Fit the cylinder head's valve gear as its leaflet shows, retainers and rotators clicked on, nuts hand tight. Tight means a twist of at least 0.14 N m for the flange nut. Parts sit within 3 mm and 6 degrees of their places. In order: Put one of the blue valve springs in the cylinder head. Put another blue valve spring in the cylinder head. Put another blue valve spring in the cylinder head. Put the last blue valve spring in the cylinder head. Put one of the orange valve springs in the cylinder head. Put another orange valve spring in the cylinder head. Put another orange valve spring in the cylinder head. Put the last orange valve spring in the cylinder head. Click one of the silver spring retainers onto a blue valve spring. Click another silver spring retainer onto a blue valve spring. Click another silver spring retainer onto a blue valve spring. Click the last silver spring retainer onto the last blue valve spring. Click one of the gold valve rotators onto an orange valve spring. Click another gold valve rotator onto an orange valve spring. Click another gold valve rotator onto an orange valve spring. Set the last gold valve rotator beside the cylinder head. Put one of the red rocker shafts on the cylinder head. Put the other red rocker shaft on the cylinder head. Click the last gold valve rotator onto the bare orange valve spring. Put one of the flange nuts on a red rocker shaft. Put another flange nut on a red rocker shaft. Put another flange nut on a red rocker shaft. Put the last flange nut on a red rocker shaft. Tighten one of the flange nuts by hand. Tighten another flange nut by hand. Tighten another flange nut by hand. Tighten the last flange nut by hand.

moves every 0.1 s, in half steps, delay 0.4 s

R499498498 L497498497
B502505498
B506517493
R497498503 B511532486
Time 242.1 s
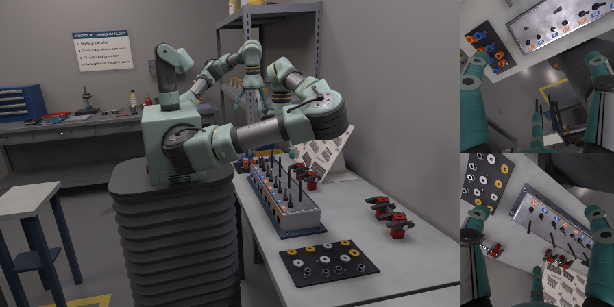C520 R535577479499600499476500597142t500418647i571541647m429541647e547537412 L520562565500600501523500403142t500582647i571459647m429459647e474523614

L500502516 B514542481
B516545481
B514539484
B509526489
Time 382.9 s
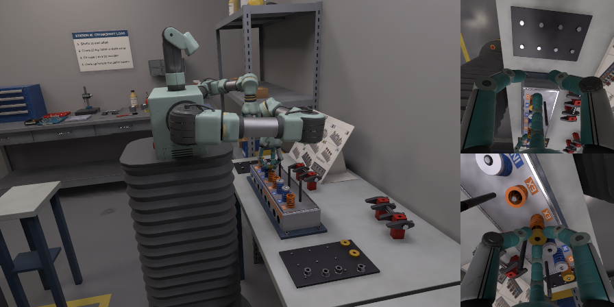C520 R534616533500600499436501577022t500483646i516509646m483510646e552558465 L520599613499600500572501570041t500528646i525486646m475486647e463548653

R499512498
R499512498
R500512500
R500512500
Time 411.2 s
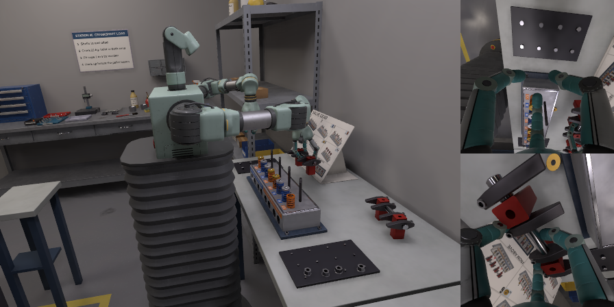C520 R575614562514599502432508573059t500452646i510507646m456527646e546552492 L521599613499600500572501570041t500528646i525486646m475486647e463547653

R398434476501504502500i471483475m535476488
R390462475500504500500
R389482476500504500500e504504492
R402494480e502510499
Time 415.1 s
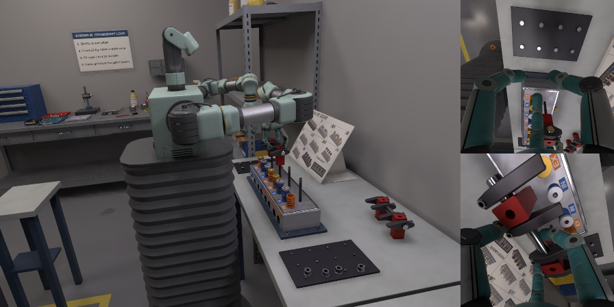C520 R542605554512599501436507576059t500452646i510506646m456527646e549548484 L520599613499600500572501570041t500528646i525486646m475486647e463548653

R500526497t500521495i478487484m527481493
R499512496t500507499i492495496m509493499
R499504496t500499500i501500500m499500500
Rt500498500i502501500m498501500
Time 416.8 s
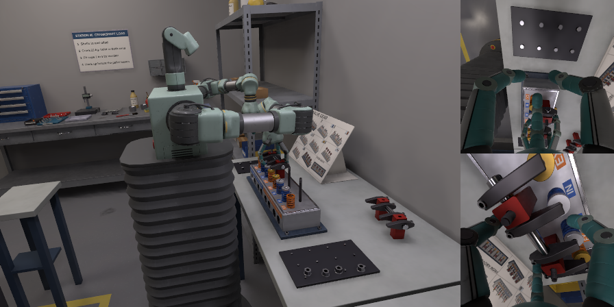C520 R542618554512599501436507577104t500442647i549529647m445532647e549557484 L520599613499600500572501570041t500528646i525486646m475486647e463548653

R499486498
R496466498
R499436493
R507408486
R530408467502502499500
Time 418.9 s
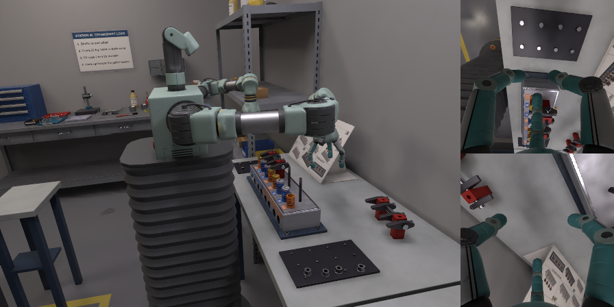C520 R590607506515599500445508583101t500442647i550529647m450530646e552547440 L520599613499600500572501570041t500528646i525486646m475486647e463548653

R585534408500506497500
R583542412500506497500
R580550417500506497500
R567552431
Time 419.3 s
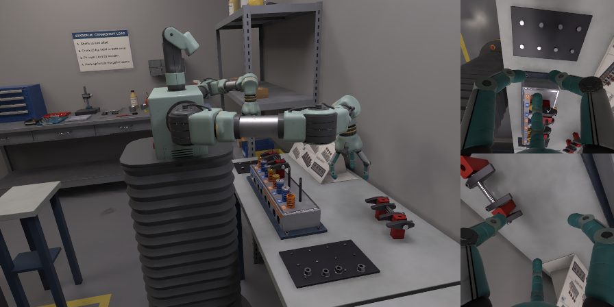C520 R605612490516599500448508585101t500442647i551529647m449530646e550550434 L520599613500600500572501570041t500528646i525486646m475486647e463548653

R550544445500504497500
R530528464
R512512480
hold
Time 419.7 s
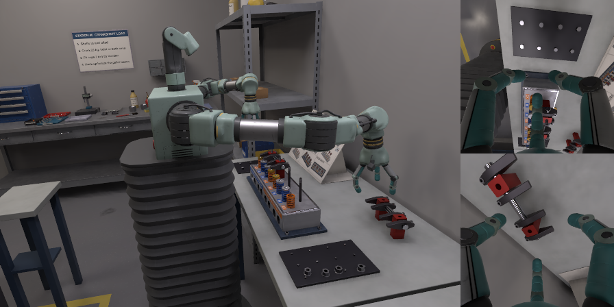C520 R621621474516599499451509587102t500441647i551529647m449529647e551556438 L520599613499600500572501570041t500528646i525486646m475486647e463548653

R496496498499500498500
hold
hold
R499520498t500501500m501500500
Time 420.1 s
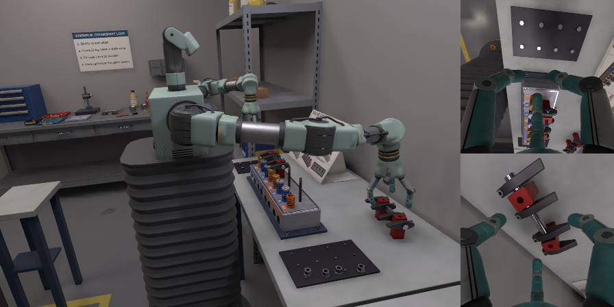C520 R626626468517599499452509587102t500441647i551529647m449529647e551559440 L520599613499600500572501570041t500528646i525486646m475486647e463548653

R500542497
R500564497
R499564498t500504500i496498500m504498500
R497546500t500505500m504497500
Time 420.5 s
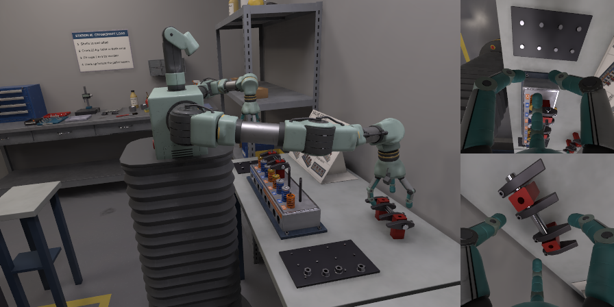C520 R626626468517599499452509587102t500441647i551529647m449529647e551559441 L520599613499600500572501570041t500528646i525486646m475486647e463548653

R496524498i496498500m504497500
Ri496498500m504497500
Rt500501500i496498500m505497500
Rt500502500i496498500
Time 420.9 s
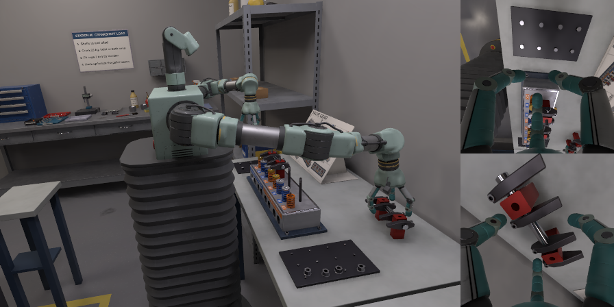C520 R627637468517599499452509587097t500444647i549528647m451529646e551566446 L520599613499600500572501570041t500528646i525486646m475486647e463548653

Rt500499500i496497500m500501500
Ri496497500
Ri496497500
Ri496498500m500499500
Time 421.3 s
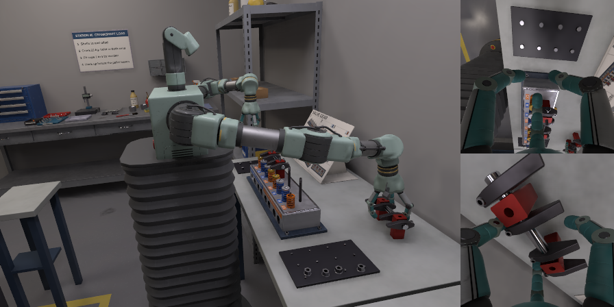C520 R627639469517599499452509587089t500446647i544526647m455526647e551566446 L520599613499600500572501570041t500528646i525486646m475486647e463548653

Ri495498500m500499500
Ri495498500
Ri496498500
Ri496497500
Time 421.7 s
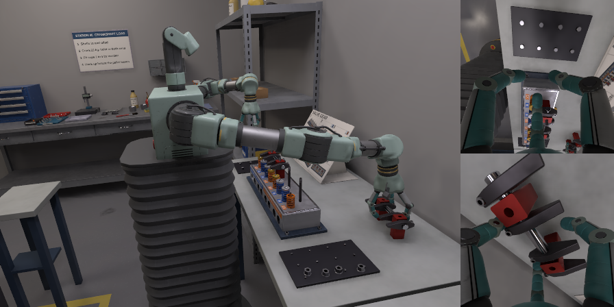C520 R627639469517599499452509587087t500445647i540523647m454527646e551566446 L520599613499600500572501570041t500528646i525486646m475486647e463548653

Ri496497500
Ri495497500
Ri495497500
Ri495497500
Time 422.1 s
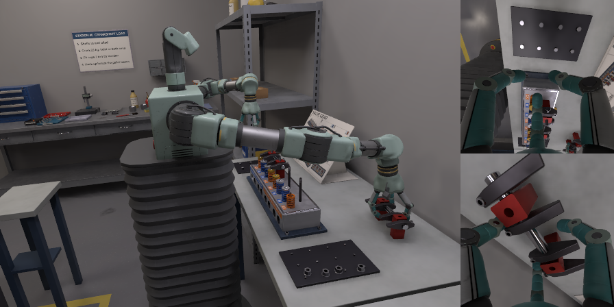C520 R627639469517599499452509587083t500445647i535520647m454527646e551566446 L520599613499600500572501570041t500528646i525486646m475486647e463548653

Ri495497500
Ri495497500
Ri495497500
Ri495497500
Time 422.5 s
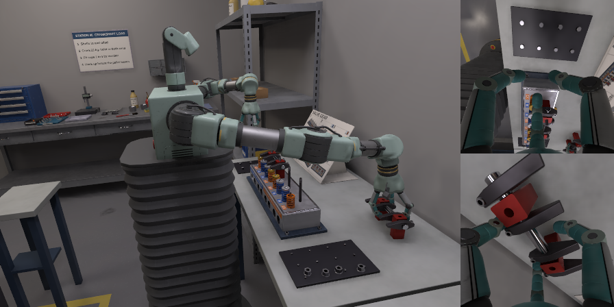C520 R627639469517599499452509587079t500445647i529517647m454527646e551566446 L520599613499600500572501570041t500528646i525486646m475486647e463548653

Ri495497500
Ri495497500
Ri495497500
Ri495497500
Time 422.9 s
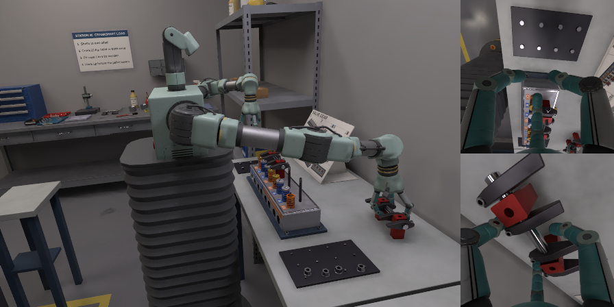C520 R627639469517599499452509587074t500445647i524513647m454527646e551566446 L520599613499600500572501570041t500528646i525486646m475486647e463548653

Ri495497500
Ri495497500
Ri495497500
Ri495497500
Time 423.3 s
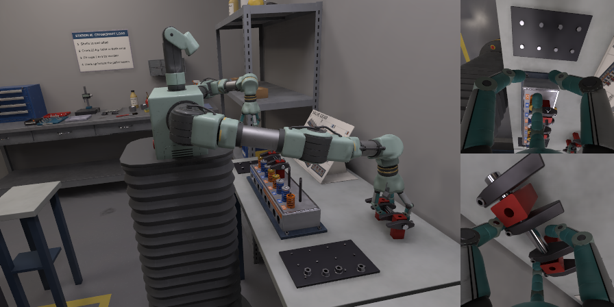C520 R627639469517599499452509587070t500445647i518510647m454527646e551566446 L520599613499600500572501570041t500528646i525486646m475486647e463548653

Rt500501500i498499499
Rt500512499i486492491m515491498
Rt500524496i475486481m529483493
Rt500531493i468482472m538478487
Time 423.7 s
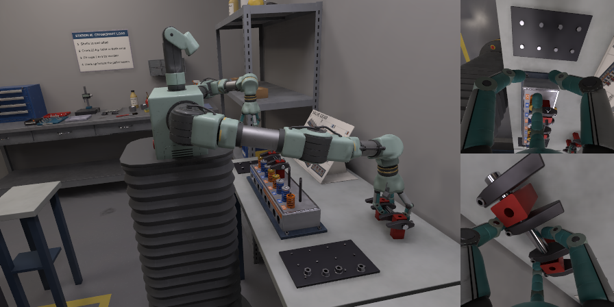C520 R627639469517599499452509587066t500445647i513507648m454527646e551566446 L520599613499600500572501570041t500528646i525486646m475486647e463548653

Ri469482473m537478488
hold
Rt500528494m536477488
hold
